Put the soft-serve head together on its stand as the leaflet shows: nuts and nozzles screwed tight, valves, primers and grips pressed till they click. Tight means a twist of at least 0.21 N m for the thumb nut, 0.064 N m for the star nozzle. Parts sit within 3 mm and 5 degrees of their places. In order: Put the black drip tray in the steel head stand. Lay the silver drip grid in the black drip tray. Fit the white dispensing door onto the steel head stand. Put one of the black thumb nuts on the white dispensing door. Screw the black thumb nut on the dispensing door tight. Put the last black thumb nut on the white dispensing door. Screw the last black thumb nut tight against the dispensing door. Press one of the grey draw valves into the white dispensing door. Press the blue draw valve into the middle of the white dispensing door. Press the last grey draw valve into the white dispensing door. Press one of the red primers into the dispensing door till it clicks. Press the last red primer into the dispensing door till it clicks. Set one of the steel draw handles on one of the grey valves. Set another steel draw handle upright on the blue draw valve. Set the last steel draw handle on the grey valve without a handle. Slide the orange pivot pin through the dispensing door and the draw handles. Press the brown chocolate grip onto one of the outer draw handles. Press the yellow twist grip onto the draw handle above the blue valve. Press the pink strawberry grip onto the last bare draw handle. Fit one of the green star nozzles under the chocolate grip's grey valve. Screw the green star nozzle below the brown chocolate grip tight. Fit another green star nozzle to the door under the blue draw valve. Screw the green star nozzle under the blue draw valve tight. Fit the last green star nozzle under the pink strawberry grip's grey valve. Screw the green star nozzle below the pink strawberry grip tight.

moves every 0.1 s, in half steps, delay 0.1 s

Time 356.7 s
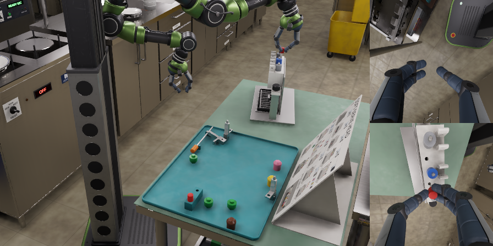C532 R601661655485599504403485521006t500488645i512509646m488513646e518608612 L495721683520598501402520496020t500519645i512482647m488482647e418641681

Ri500496499m500488495
hold
hold
hold
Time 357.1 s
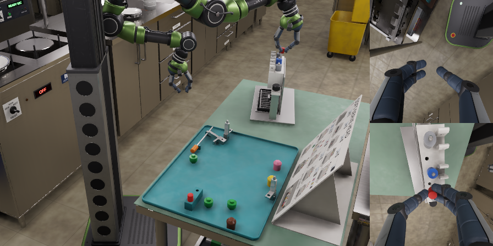C532 R601661655485599504403485521007t500487645i512509646m488512646e518609611 L495721683520598501402520496020t500519645i512482647m488482647e418641681

hold
hold
hold
R497498495
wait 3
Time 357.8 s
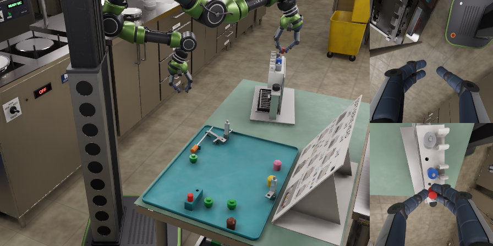C532 R601661655485599504403485521007t500487645i512509646m488512646e518609611 L495721683520598501402520496020t500519645i512482647m488482647e418641681

R497498495500500498500
R495500495498502487500
R491500494498502477500
R491504496498500479500
R491508496498500487500
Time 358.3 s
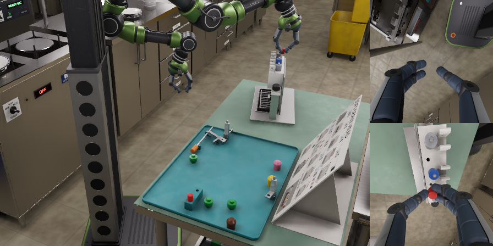C532 R601661654493600503403492522007t500487645i512509646m488512646e515612611 L496721683520598501402520496020t500519645i512482647m488482647e418641681

R494510497
R496512497
R500514498
R500514498
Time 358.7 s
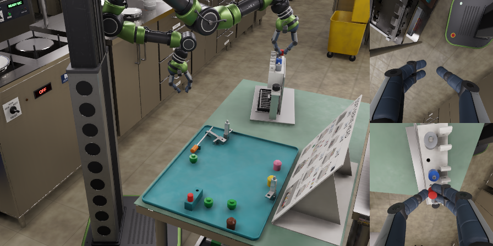C532 R600663654496600502403496522007t500487645i512509646m488512646e512616610 L495721683520598501402520496020t500519645i512482647m488482647e418641681

R498512498
R496512497
R494514497
R496514497
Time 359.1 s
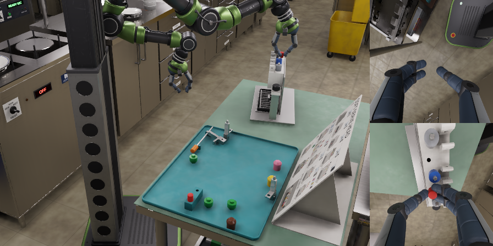C532 R600665654496600502403496522007t500487645i512509646m488512646e512616610 L495721683520598501402520496020t500519645i512482647m488482647e418641681

R498512498
R498512498
R499516496t500512495i500496498m500487494
R497520495t500514494i500495498m500485494
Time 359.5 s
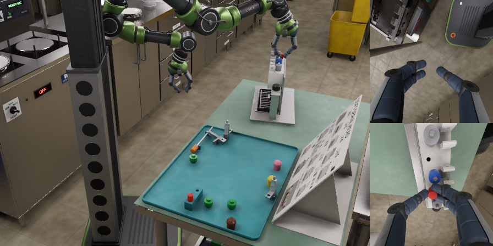C532 R600667655497600502402496522006t500487645i512508646m488512646e512616610 L495721684520598501402520496020t500519645i512482647m488482647e418641681

R497520493t500516493i500494497m500484493
R497516495t500515493
R497516495
R495520493
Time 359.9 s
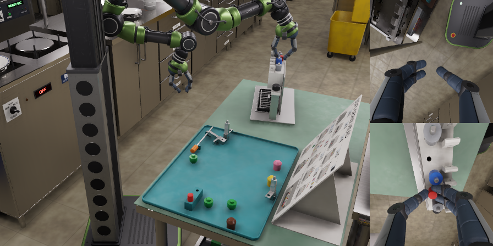C532 R600669655496600503403496522006t500488645i512508645m488512646e512616610 L495721684520598501402520496020t500519645i512482647m488482647e418641681

R495524493
R499498496
Rt500516493i500491497m500488496
hold
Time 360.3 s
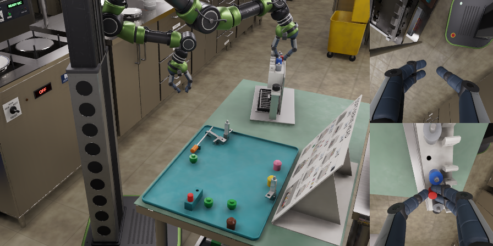C532 R601670655496600502403495522006t500488645i512508645m488512646e513615611 L495721684520598501402520496020t500519645i512482647m488482647e418641681

hold
Ri500490496m500486495
hold
R496498497
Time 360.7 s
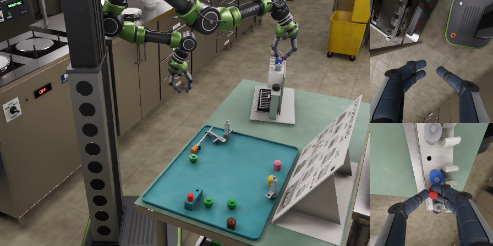C532 R601669655496600502403496522006t500488645i512508645m488513646e513615610 L495721683520598501402520496020t500519645i512482647m488482647e418641681

R496494497
R497492495
Rt500510496i500493497m500489496
hold
hold
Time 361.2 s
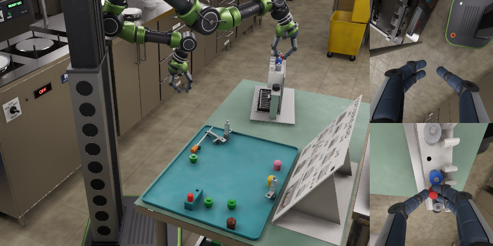C532 R600669655496600502403496522006t500488645i512509646m488514646e513615610 L495721683520598501402520496020t500519645i512482647m488482647e418641681

R498496500t500513494i500491496m500488495
R498498500t500514493i500490495m500486494
Rt500513494i500491496m500488495
Rt500510496i500494497m500490496
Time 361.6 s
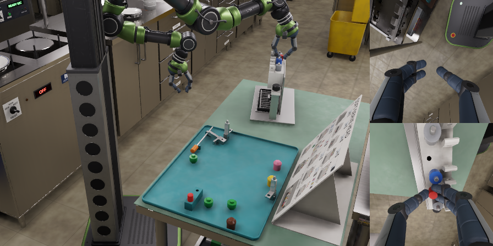C532 R601669655496600502403496522006t500488645i512508645m488513646e513615610 L495721683520598501402520496020t500519645i512482647m488482647e418641681

hold
hold
R496498497i500493497
R495498495
R493500495
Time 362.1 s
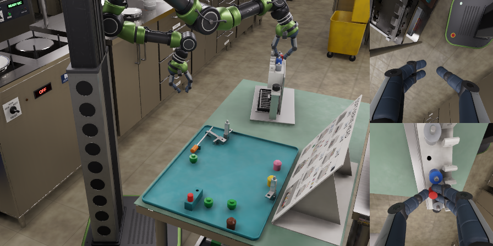C532 R600669655496600502403496522006t500488645i512509645m488513646e513615610 L495721683520598501402520496020t500519645i512482647m488482647e418641681

R495506495
R495508495
R497512495t500512495i500492497m500488496
R497512495t500513494i500491496m500487495
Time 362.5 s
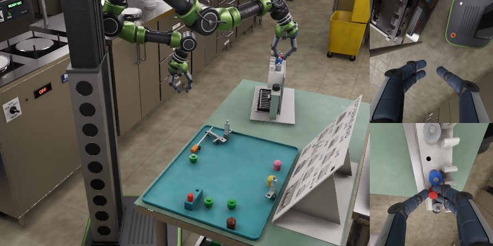C532 R600669655497600503403496522006t500488645i512508645m488513646e512616610 L495721684520598501402520496020t500519645i512482647m488482647e418641681

R497516495t500515493i500490495m500486494
R495518495
R495524495m500486494
R495526495i500491496
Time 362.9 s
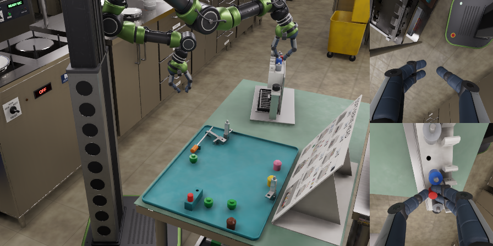C532 R600670655496600503403496522005t500488645i512508645m488513646e513615610 L495721683520598501402520496020t500519645i512482647m488482647e418641681

R495530495t500516492m500487495
R500500498500500500500
hold
hold
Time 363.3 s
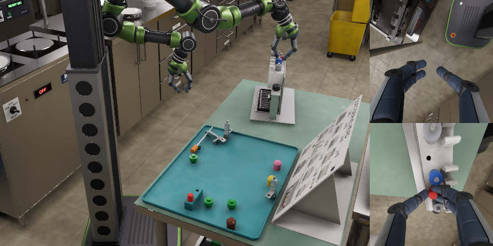C532 R601670655495600502403495522005t500488645i512508644m488513646e514614611 L495721683520598501402520496020t500519645i512482647m488482647e419641681

hold
hold
hold
R498496498
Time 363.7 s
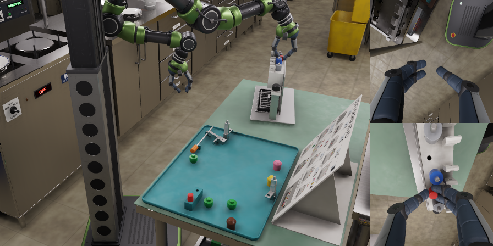C532 R601670655495600502403495522005t500488644i512508645m488513646e513614611 L495721683520598501402520496020t500519645i512482647m488482647e418641681

R498492498
hold
Rt500510496i500494498m500490496
hold
hold
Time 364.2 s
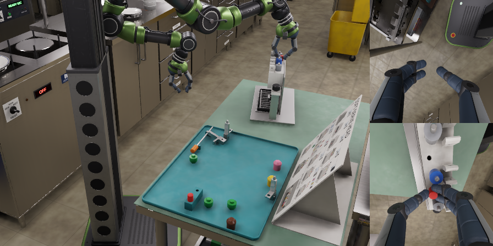C532 R601669655496600502403495522006t500488644i512509645m488514646e513615611 L495721683520598501402520496020t500519645i512482647m488482647e418641681

hold
R497498495
R493498493
R492500490
R494506491
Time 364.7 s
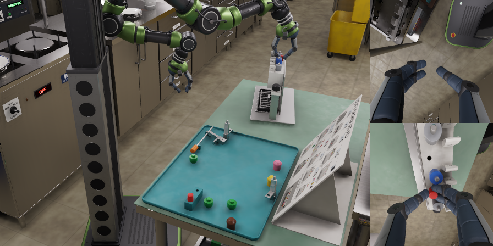C532 R601669655496600503403496522006t500488645i512509645m488514646e513615610 L495721683520598501402520496020t500519645i512482647m488482647e418641681

R495510493i500493497m500489496
R495514493t500512495i500492497m500488496
R495516493t500514494i500490496m500486495
R495520493t500515494
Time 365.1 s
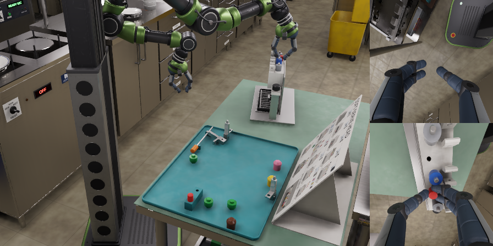C532 R600669655496600503403496522006t500488645i512508645m488514646e513616610 L495721684520598501402520496020t500519645i512482647m488482647e418641681

R495524493
R494528491
R494532489
R492534488t500516493i500492497m500487495
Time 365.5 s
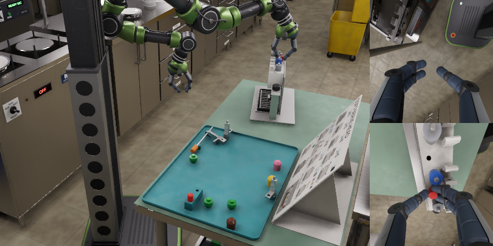C532 R601670655496600503403495522005t500488645i512508645m488513646e513615610 L495721684520598501402520496020t500519645i512482647m488482647e419641681

R492538488
R492542488
R490548490
R501500496500500500500
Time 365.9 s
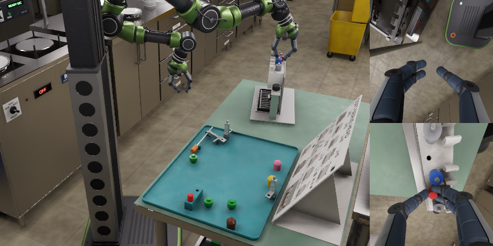C532 R601670655495600503403495523005t500488645i512508645m488513646e514614611 L495721684520598501402520496020t500519645i512482647m488482647e419641681

hold
hold
R498500498 L498498498
Rt500513493i500490495m500484493
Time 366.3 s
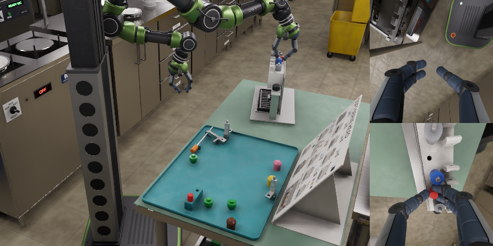C532 R601670655494600503403493523005t500490645i512509645m488515647e514613611 L496722683520598501402520496020t500519645i512482647m488482647e419641681

hold
R498498498
R498494498
R498492498
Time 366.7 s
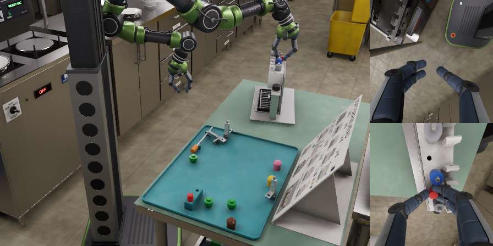C532 R601670655494600502403494523005t500489645i512508645m488514646e514614611 L495721683520598501402520496020t500519645i512482647m488482647e418641681

hold
R498492498
hold
Rt500512495i500491497m500487496
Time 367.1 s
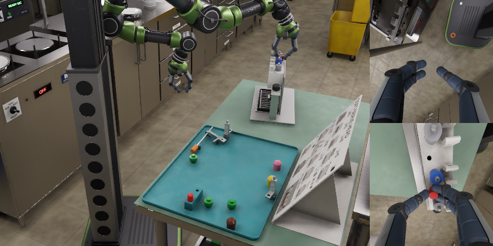C532 R601669655495600503403494523005t500489644i512509645m488514646e514614611 L495721683520598501402520496020t500519645i512482647m488482647e418641681

Rt500509496i500493497m500489496
hold
Rt500510496m500488496
Rt500513495i500491496m500486495
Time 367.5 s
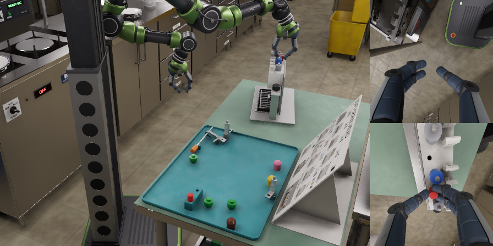C532 R601669655495600503403495523006t500488644i512509645m488514646e514614611 L495721683520598501402520496020t500519645i512482647m488482647e418641681

R495498495500498498500t500514493i500489495m500485494
R491500492501498496500
R491504494t500512495i500491497m500487495
R493508495t500509497i500493498m500489496
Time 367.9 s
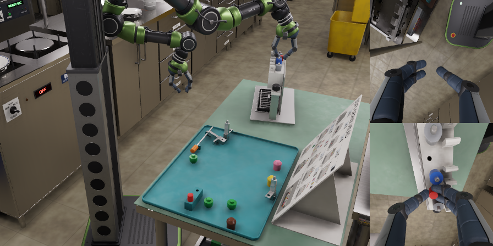C532 R601669655496600503402496522005t500489644i512508645m488514646e513615610 L495721684520598501402520496020t500519645i512482647m488482647e418641681

R492512497t500510496i500493497m500488496
R493516495t500512494i500492496m500487495
R495520495t500514494i500491496m500486495
R495524495t500515493m500486494
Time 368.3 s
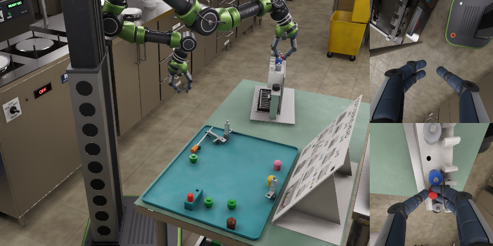C532 R600670655497600503402496522006t500488645i512507645m488513646e512616610 L495721684520598501402520496020t500519645i512482647m488482647e418641681

R493528493
R493532493t500516493m500487495
R493536493
R493542493
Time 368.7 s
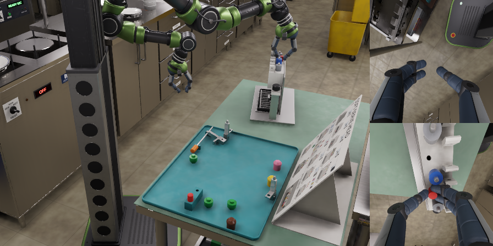C532 R601670655496600503403496522005t500488645i512507644m488513646e513615610 L495721683520598501402520496020t500519645i512482647m488482647e419641681

R491546492
R502500498500500500500
hold
hold
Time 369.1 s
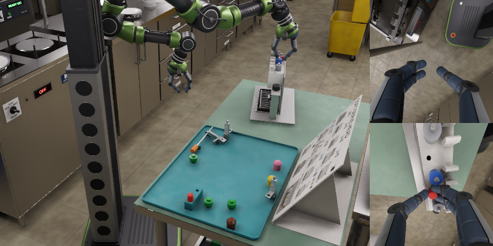C532 R601670655495600503403494523005t500488645i512507645m488513646e514614611 L495722683520598501402520496020t500519645i512482647m488482647e419641681

hold
Rt500514493m500485494
hold
hold
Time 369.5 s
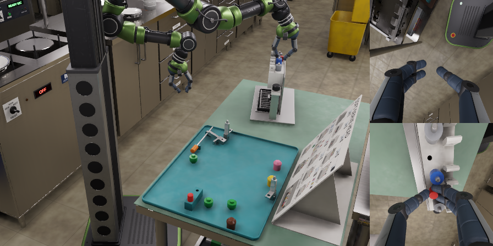C532 R601670655495600503403495522005t500489644i512508645m488514647e514614611 L495721683520598501402520496020t500519645i512482647m488482647e418641681

R498498498
R498494498
R498492498
Rt500512495m500486495
Rt500513494m500485494
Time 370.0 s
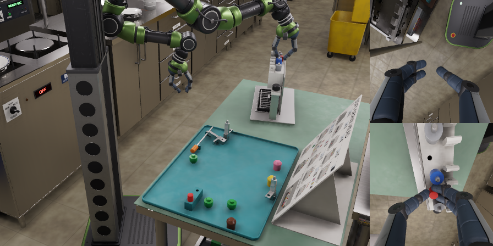C532 R601670655495600503403495522005t500489644i512509645m488514647e513614610 L495721683520598501402520496020t500519645i512482647m488482647e418641681

Ri500489496
Ri500489495
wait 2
R498498498
R493498495
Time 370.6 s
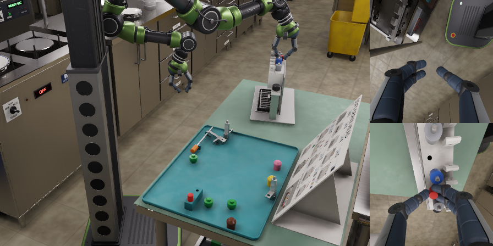C532 R601669655496600503403495522005t500489645i512508645m488514647e513615610 L495721683520598501402520496020t500519645i512482647m488482647e418641681

R491500494
R491504494t500512495i500491496m500486495
R492508497t500509496i500493497m500489496
R494512497t500510496m500488496
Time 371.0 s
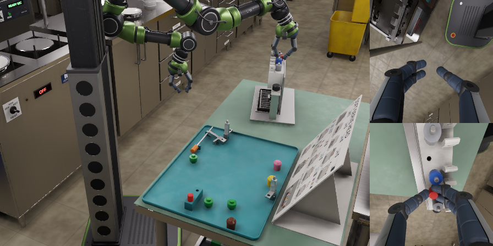C532 R600669655496600503403496522005t500489645i512508645m488514647e512616610 L496721683520598501402520496020t500519645i512482647m488482647e418641681

R495516495t500512495i500492496m500487495
R495520495t500514494i500491496m500486495
R495524495t500515493m500486494
R495528495i500491496
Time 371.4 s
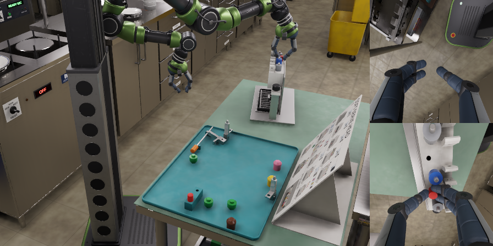C532 R600670655496600503403496522005t500488645i512508645m488513647e513615610 L495721683520598501402520496020t500519645i512482647m488482647e418641681

R495532495
R493538495
R493542495
R493546495
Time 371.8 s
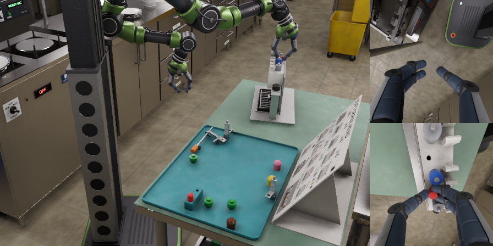C532 R601670655496600503403495522005t500488645i512508644m488513646e514614611 L495721683520598501402520496020t500519645i512482647m488482647e419641681

R502500498500500500500
hold
hold
hold
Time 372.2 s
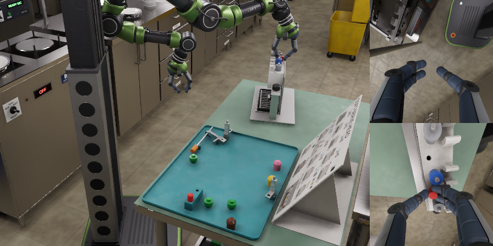C532 R601670655494600503403493523005t500488645i512508645m488514646e515613611 L495722683520598501402520496020t500519645i512482647m488482647e419641681

hold
hold
R498496500
R498492498
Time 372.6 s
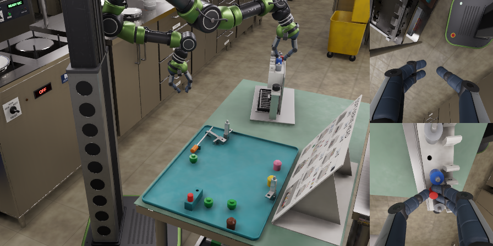C532 R601670655495600503403494523005t500489644i512508645m488514646e514614611 L495721683520598501402520496020t500519645i512482647m488482647e418641681

hold
Rt500512495i500491497m500486495
Rt500514494i500490496m500485495
Rm500485494
